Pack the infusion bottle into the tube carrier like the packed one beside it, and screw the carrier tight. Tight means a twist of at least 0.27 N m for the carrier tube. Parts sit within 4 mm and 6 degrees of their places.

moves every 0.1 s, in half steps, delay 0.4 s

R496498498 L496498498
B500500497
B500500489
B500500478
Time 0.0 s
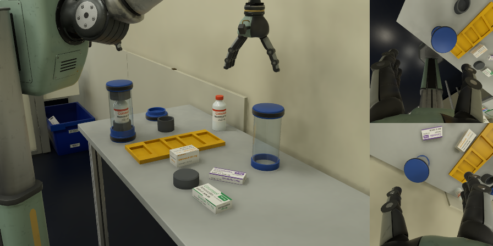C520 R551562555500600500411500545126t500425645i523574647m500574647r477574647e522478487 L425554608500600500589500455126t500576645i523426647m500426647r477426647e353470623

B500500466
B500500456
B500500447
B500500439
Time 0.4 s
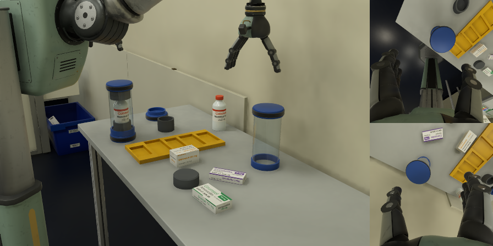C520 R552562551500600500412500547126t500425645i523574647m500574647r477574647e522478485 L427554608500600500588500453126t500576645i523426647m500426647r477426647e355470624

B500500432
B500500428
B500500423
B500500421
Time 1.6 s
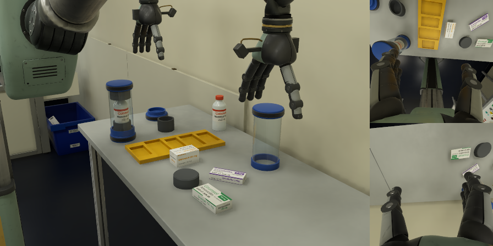C520 R545563453500600500453500588126t500425645i523574647m500574647r477574647e485478417 L474554569500600500547500412126t500576645i523426647m500426647r477426647e421470624

B500500476
B500500487
hold
hold
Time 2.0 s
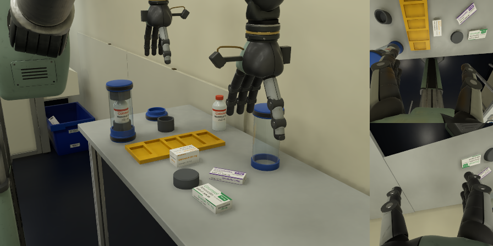C520 R534563429500600500467500595126t500425645i523574647m500574647r477574647e468478402 L482554555500600500533500406126t500576645i523426647m500426647r477426647e439470617

hold
hold
hold
L496512516500498500500t500498500i500502500m500502500r500502500e492498507
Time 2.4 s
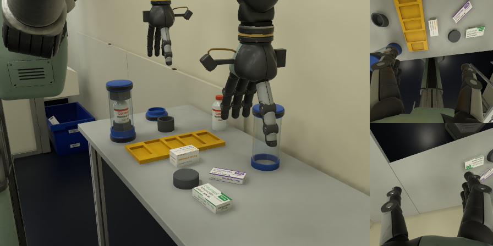C520 R531563424500600500471500596126t500425645i523574647m500574647r477574647e463478398 L483554552500600500530500404126t500576645i523426647m500426647r477426647e444470615

L495528536500494500500t500495500i500505500m500505500r500505500e482494518
L493544559500490500500t500492500i500508500m500508500r500508500e473494527
L493558575500488500500t500490500i500510500m500510500r500510500e475510541
L493568584498486499500t500490500i500510500m500510500r500510500e482532554
L494570587500484500500t500491500i500511500m500511500r500511500
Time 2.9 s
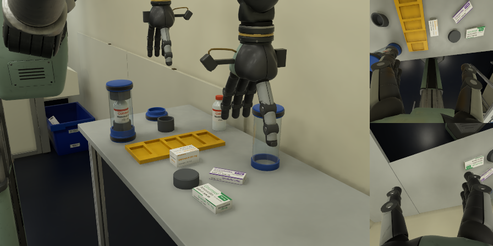C520 R531563424500600500471500596126t500425645i523574647m500574647r477574647e463478398 L483555553500600500530500405126t500575645i523427647m500427647r477427647e443469615

L494568587501484498500t500493500i500509500m500509500r500509500
L494570587501486498500t500494500i500504500m500504500r500504500
L494570587501486498500i500499500m500499500r500499500e483560556
L494572587500486500500t500497501i500504500m500504500r500504500e481558551
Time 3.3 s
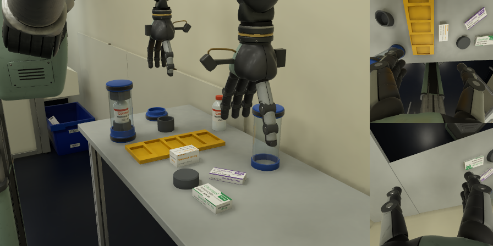C520 R531562425500600500471500596126t500425645i523574647m500574647r477574647e463478398 L482567568499600500538500408109t500565645i523438647m500438647r477438647e438472624

L494572587500486500500t500503500i500501500m500501500r500501500
L495570585501484498500t500500499i500502500m500502500r500502500
L496568583501484498500t500498499
L496568583501486498500t500486500i500506500m500506500r500506500e478562534
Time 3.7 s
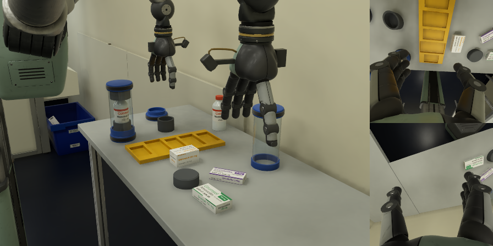C520 R531563424500600500471500596126t500425645i523574647m500574647r477574647e463478398 L482583586500600500548500412095t500557646i523445647m500445647r477445647e434483637

L496568583501486498500t500499500i500501500m500501500r500501500e477562531
L495568585500486500500t500496500i500501500m500501500r500501500e478558527
L495566585501486498500t500503500i500497500m500497500r500497500e477562524
L495560576501486498500e476556521
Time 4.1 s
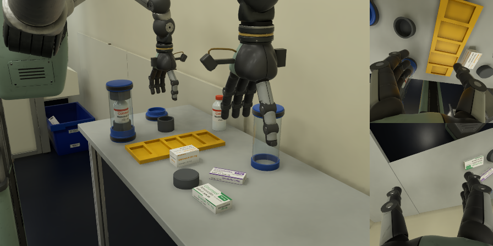C520 R531562425500600500471500596126t500425645i523574647m500574647r477574647e463478398 L482598605500600499558500419093t500557645i523447647m500447647r477447647e429494646

L494546560501490498500e485540512
L495532540503494499500
L497516519503496499500
L497504505500498500500
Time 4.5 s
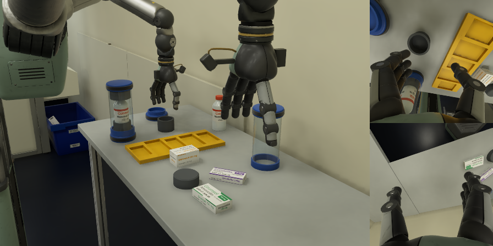C520 R531562425500600500471500596126t500425645i523574647m500574647r477574647e463478398 L481614623500600499566500425086t500552646i523449647m500449647r477449647e423507652

Lt500501499
hold
hold
hold
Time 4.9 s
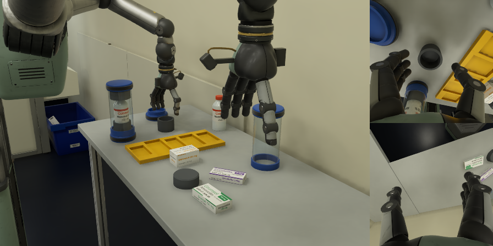C520 R531562425500600500471500596126t500425645i523574647m500574647r477574647e463478398 L481621633500600500570500429089t500554646i523447647m500447647r477447647e420513654

L498498499
hold
L496498498
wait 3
L494512499
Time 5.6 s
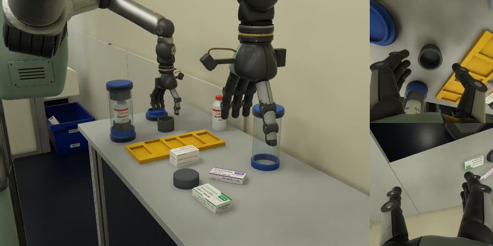C520 R531562425500600500471500596126t500425645i523574647m500574647r477574647e463478398 L481621633500600500570500429090t500555645i523447647m500447647r477447647e420513654

L493528496t500498500i500501500m500501500r500501500
L493538496t500497500e510528498
L495542497t500493501i500503500m500503500r500503500e506534501
L497540501t500498500i500502500m500502500r500502500e507530499
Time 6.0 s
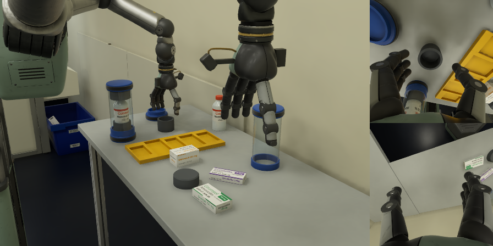C520 R531562425500600500471500596126t500425645i523574647m500574647r477574647e463478398 L481621632500600500570500429090t500555645i523447647m500447647r477447647e420513655

L497530501t500496500i500505500m500505500r500505500
L498514499t500494500i500508500m500508500r500508500
L498502499t500491500i500510500m500510500r500510500
Lt500492500i500511500m500511500r500511500
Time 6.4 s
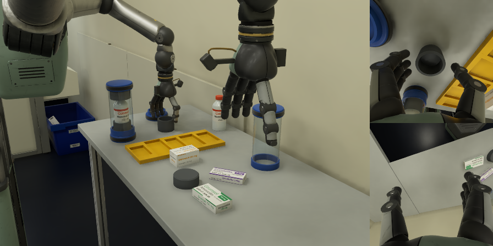C520 R531562425500600500471500596126t500425645i523574647m500574647r477574647e463478398 L480630632499600500570500429084t500551645i523449647m500449647r477449647e421518655

Lt500493500i500511500m500511500r500511500
Lt500495500i500510500m500510500r500510500
Lt500506500i500505500m500499500r500505500
Lt500498500i500501500m500501500r500501500
